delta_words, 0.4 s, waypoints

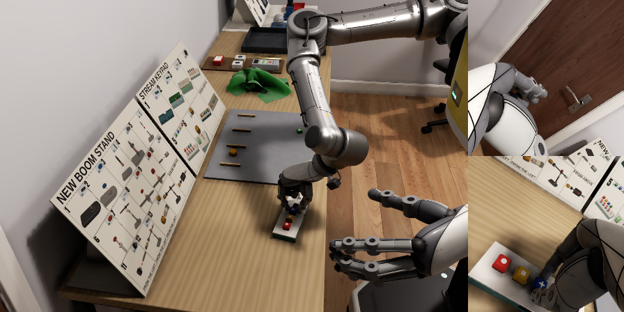R 127 753 827, -1 100 0, -92 -1 40, 4, tips 16 36 134, 17 64 135, 7 47 74, -11 44 65. L 155 406 420, -79 20 58, 57 -10 82, 104, tips 9 10 133, 25 -112 135, 6 -113 135, -11 -113 131. Base. Camera 794, -2 58 82, 100 3 0

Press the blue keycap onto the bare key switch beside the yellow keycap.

R up 3 tipaway 0 close 4t500504499i500497500m500500500r500499501 L right 0 B500500500
